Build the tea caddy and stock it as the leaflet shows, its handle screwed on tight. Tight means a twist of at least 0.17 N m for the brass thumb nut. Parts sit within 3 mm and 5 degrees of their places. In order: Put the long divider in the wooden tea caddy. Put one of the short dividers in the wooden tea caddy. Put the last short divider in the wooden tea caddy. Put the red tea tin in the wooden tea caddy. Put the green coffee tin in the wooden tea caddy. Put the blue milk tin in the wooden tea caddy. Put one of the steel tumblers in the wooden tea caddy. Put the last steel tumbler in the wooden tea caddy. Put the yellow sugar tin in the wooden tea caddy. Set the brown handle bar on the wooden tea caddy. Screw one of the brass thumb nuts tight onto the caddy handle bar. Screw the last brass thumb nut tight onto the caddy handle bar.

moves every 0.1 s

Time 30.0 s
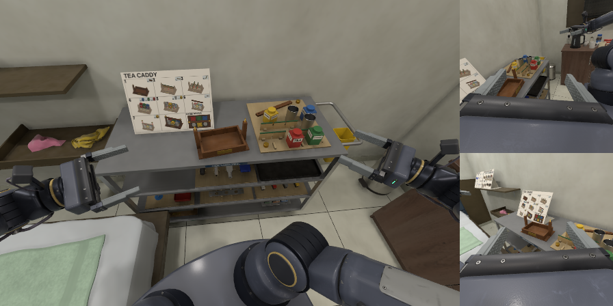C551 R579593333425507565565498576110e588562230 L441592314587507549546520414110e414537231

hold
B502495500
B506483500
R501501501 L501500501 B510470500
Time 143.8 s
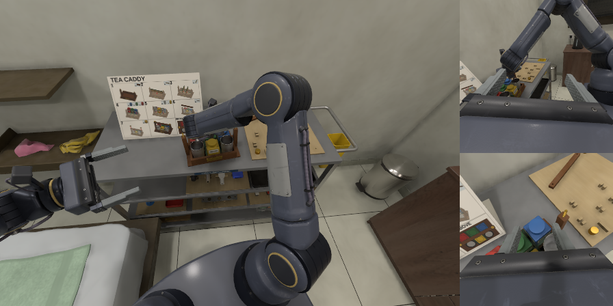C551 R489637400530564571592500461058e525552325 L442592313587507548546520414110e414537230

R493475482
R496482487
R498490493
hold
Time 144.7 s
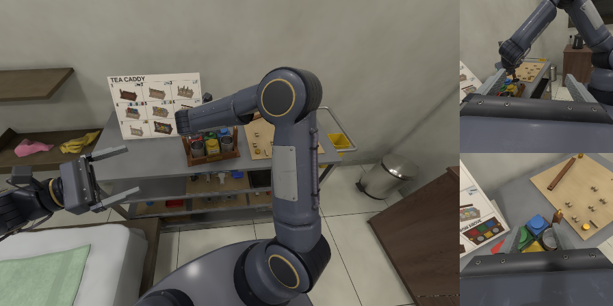C551 R487628395530564571592499461058e527548322 L442592313587507549546520414110e415537231

B508471511
B511461514
B515452518
B517444521
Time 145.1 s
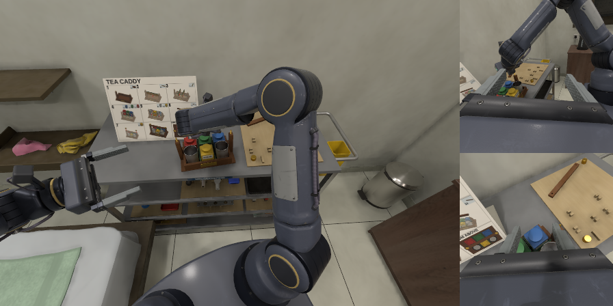C551 R487629395530564571592499461058e527549322 L442592314587507548546520414110e415537231

B518440522
B519437523
B519438523
B518440522
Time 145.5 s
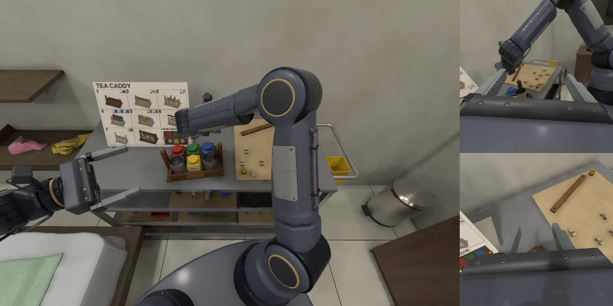C551 R486629395530564571592500461058e526548321 L441592313587507549546520414110e414537230

B516446520
B514452517
B512461514
B508473510
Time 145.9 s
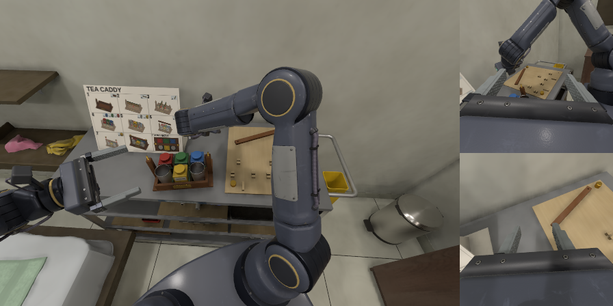C551 R486629394530564570592500461058e527548322 L441592313587507549546520414110e415537230

B505484506
hold
hold
hold
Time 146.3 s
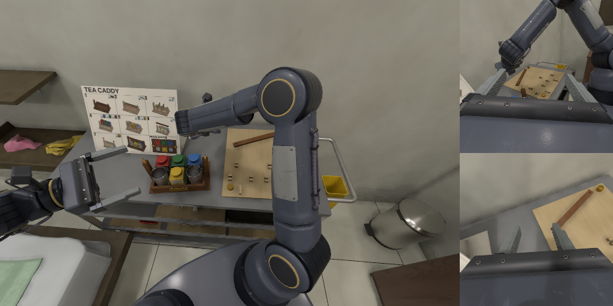C551 R486629394530564571592500461058e526548321 L441592313587507549546520414110e414537230

hold
hold
R505503502497492501486
R510507505494484502500
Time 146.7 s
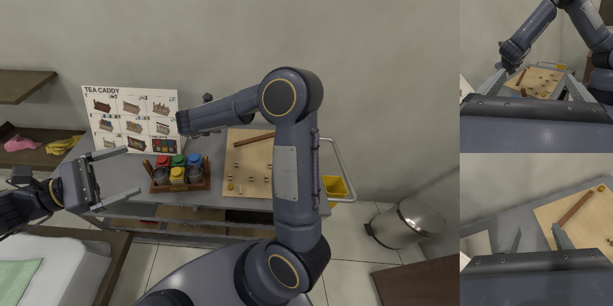C551 R487629395527565571594499465058e528548321 L442592313587507549546520414110e414537230

R516511507492477502500
R517514508489472502500
R518515507488469501500
R519514507488469500500e543506502
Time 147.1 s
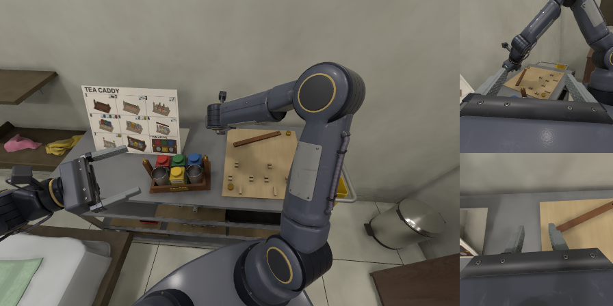C551 R494635398499576565600498503044e544546319 L441592313587507548546520414110e414537230

R519514507489470499500e547516509
R520513507490471498500e550526515
R520513506490470497500e551534518
R522513506490469495500e544538519
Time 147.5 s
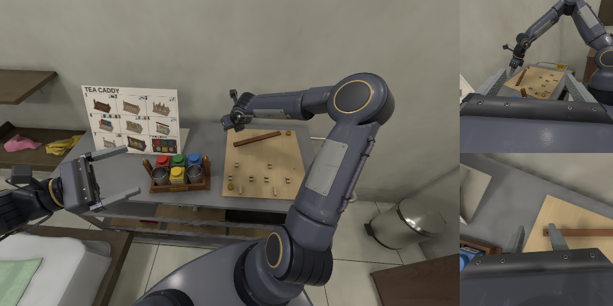C551 R502641401477586546589499545044e564556324 L441592313587507549546520414110e414537230

R523514506490469494500
R523514505491469493500
R524514505493468491500
R525514506494468490500
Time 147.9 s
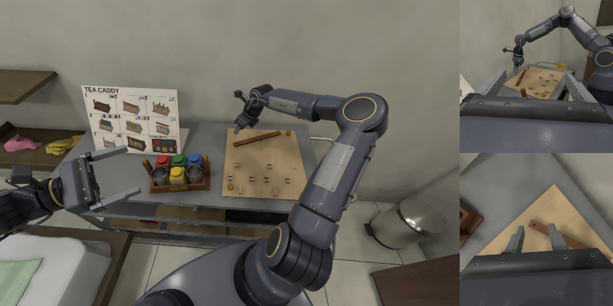C551 R512647404471593522560500580044e575571332 L441591313587507549546520414110e414537230

R525514506494468489500
R526514506495469489500
R525514507497469489500
R526514508499469488500
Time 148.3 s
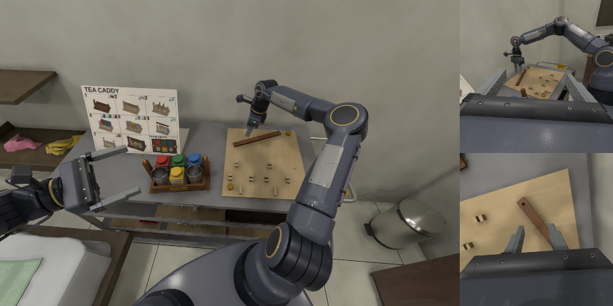C551 R523654407480598503518500598044e574582339 L441591313587507549546520414110e414537230

R526513509500469488500
R525512508501471489500
R521510507502476490500
R516507506502482492500
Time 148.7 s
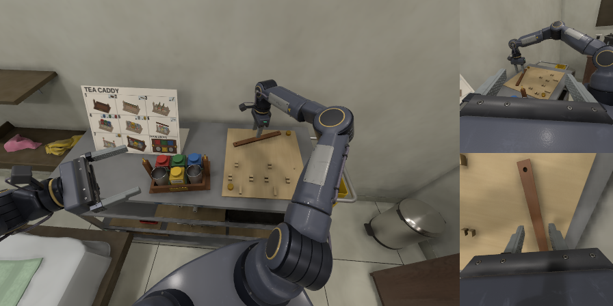C551 R533659411496600499476500597044e570587343 L441591313587507549546520414110e414537230

R509503503502490496500
R504501500501496499500
R501499499
hold
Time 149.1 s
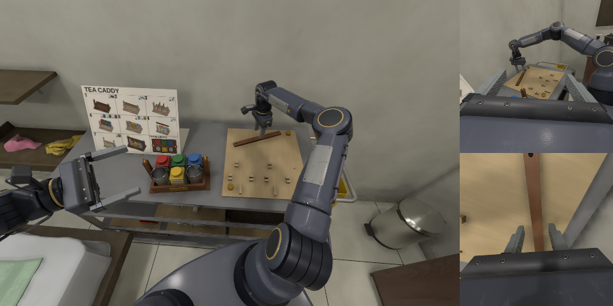C551 R536660412500600500466500594044e570588343 L441591313587507549546520414110e414537230

hold
hold
hold
R499499499
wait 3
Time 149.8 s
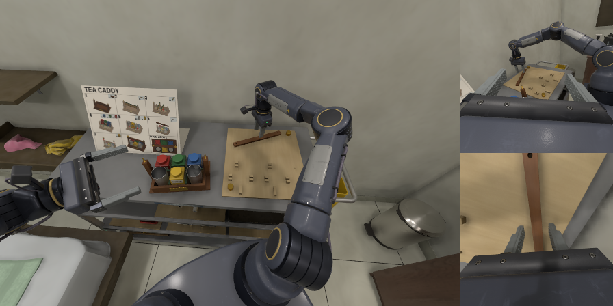C551 R535660412500600500467500594044e570588343 L441591313587507549546520414110e414537230

R500507498
R500514498
R500518499
R500518499
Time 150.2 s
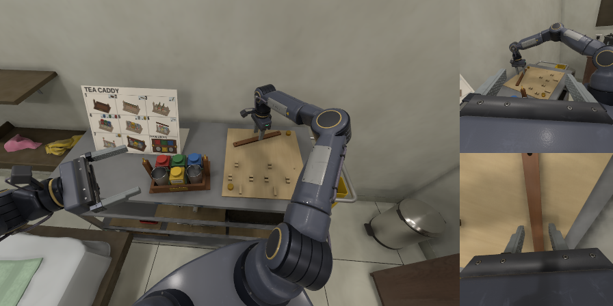C551 R535665412500600500467500594044e571590344 L441591313587507549546520414110e414537230

R500515499
R500510499
R500504499
hold
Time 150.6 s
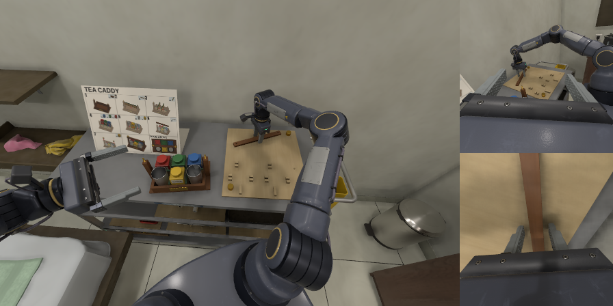C551 R535670412500600500467500594044e571592344 L441591313587507549546520414110e414537230

hold
R499499499500500499460
R499499499500500499460
R500499499500500500460
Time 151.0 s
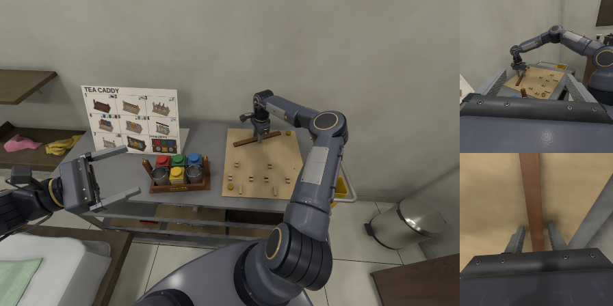C551 R535671412501600500467500594036e570592345 L441591313587507549546520414110e414537230

hold
R500499499500500500471
hold
hold
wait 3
